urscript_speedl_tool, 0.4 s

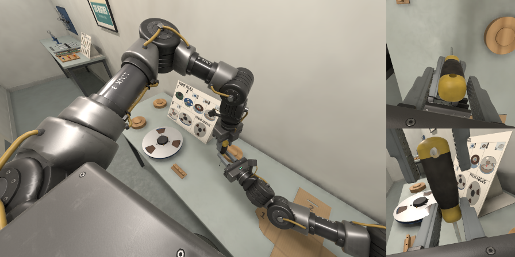R 139 539 355, -50 9 86, 87 0 50, 27. L 135 479 358, 2 100 -2, 87 0 50, 47. Base. Head 30 46. Camera 750, 0 72 69, 100 0 0

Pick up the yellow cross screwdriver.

speedl(in_tool([0.000, 0.000, 0.000, 0.00, 0.00, 0.00]), a=5) # right
rq_move(255) # right
speedl(in_tool([-0.001, 0.002, 0.067, 0.00, 0.00, 0.00]), a=5) # left
rq_move(123) # left
set_base([0.000, 0.000, 0.000])
set_head([0.00, 0.00])
